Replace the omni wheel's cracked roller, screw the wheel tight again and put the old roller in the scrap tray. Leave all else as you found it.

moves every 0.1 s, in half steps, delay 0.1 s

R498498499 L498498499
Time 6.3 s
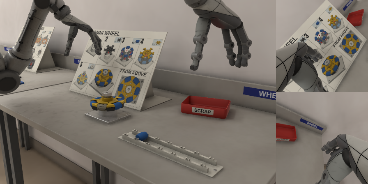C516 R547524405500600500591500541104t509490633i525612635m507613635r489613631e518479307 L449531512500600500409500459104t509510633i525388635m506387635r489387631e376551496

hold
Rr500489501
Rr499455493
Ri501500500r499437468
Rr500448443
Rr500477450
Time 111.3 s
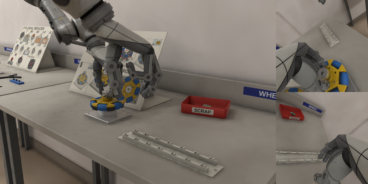C516 R500536387500600500598500522038t514523634i525578636m507578635r489544571e514430327 L478557462498600500415498553030t515472634i526426636m507426636r489456571e398477534

L500498497501472496500t500500499i500506500m500506500
L498498496500508497500t501488497i499505499m499506498
L498500496500542500500t504467488i498514495m499515493r500500497
L497500498500558500500t507451476i497522491m499523488
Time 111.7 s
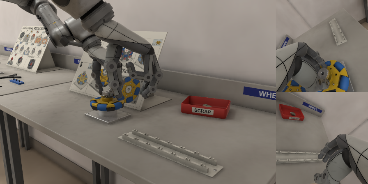C516 R500536387500600500598500522038t514523634i525578636m507578635r489544571e514430328 L477557462500600500416500554023t515470634i525430635m506430635r489456570e397477534

L500498497500558500500t507449472i497525489m499524487r500500497
L498496496500552500500t507449472m498525487r500500497e563408480
L499496494500550500500t507451473i495524490m499524488r500500497
L500498497500550500500t506455478i494521492m499522490r500500497e585402459
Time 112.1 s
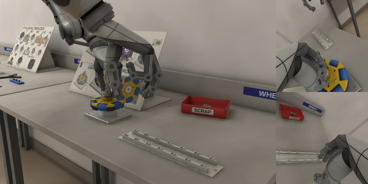C516 R500536387500600500598500522038t514523634i525578636m507578635r489544571e514430328 L478557462500600500443500582022t515469634i528432635m512430635r489456566e408459531

L497498498502548501500t505460482i495517494m494519492r500499497e556450473
L498498496502546501500t504468487i497514495m496515493r500499497e526514492
L498498496502548501500t503475491i497512496m499512495r500499497
L500498497500548503500t502479493i497510497m500510496
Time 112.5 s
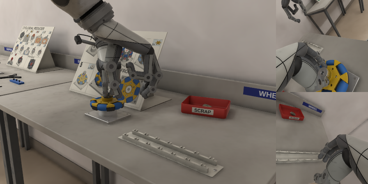C516 R500536386500600500598500522038t514523634i525578636m507578635r489544571e514430328 L478557462501600500474500596022t515468634i526430635m506430635r489455562e414456528

L498498496500564503500t502480494i498510497r500499498
L498498496502588501500t502474491i498514496m500514495
L498498496500604500500t503467487i497517494m500517493r500499499
L498498496500608503500t504462484i497519493m500519492e584536456
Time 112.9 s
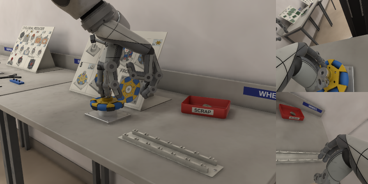C516 R500536386500600500598500522038t514523634i525578636m507578635r489544571e514430328 L478557462501600500531500595022t515469634i526430635m507431635r489454560e423466525

L498498496500610503500t504461483i497519493m499519491e589522447
L498498496502612501500t504461483
L497496498503612500500t504462483e577510446
L497498498504610501500t504464485i496517494m500517492
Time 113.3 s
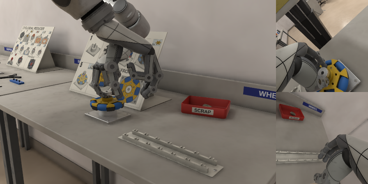C516 R500536387500600500598500522038t514523634i525578636m507578635r489544571e514430328 L478557462501600499589500545022t515469634i527431635m506431635r489454560e438469515

L497498498504610501500t503466486i496516494m500516493e568490441
L497496498504610501500t503468488i497515495m500515494e556484447
L498498499503600500500t503469488
L498498499503584500500t503471489i498514495m499514494e528494471
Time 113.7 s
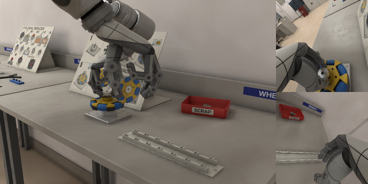C516 R500536386500600500598500522038t514523634i525578636m507578635r489544571e514430328 L478557461500600499596500471022t515469634i526430635m507431635r489454560e448467505

L498498499503558500500t501486496i498507498m500507497
L498498499503530500500t500501500i499500500m500501500
L498498499503494500500i499500500m501500500
L498498499501458498500t500501500i500499500m500499500
